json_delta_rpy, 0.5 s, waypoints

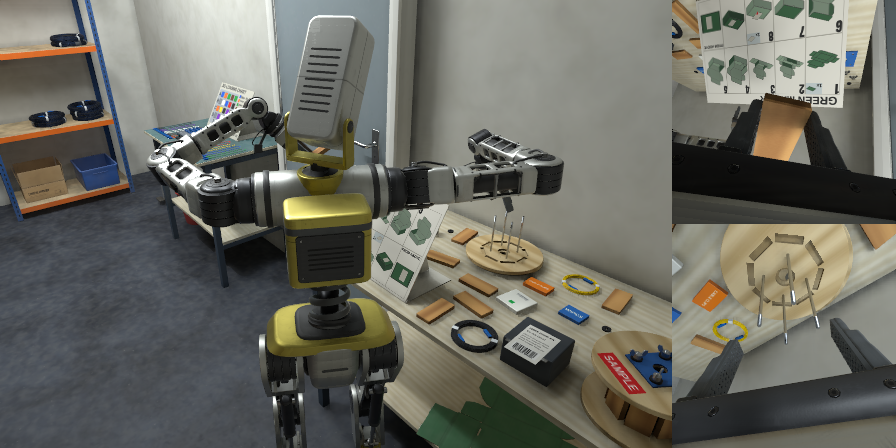R 315 -576 1008, -3 -40 -92, 100 5 -5, 94. L 420 -6 1161, 0 -71 -71, 100 0 0, 45. Base. Camera -932 86 1620, 88 -11 -46, -13 -99 -2

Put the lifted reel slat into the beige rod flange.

{"right": {"position": {"x": -4.8, "y": 19.7, "z": 20.1}, "rotation": {"roll": 16.5, "pitch": -1.3, "yaw": 10.3}, "grip": 0.82}, "left": {"position": {"x": 0.0, "y": 0.1, "z": 0.2}, "grip": 0.32}}
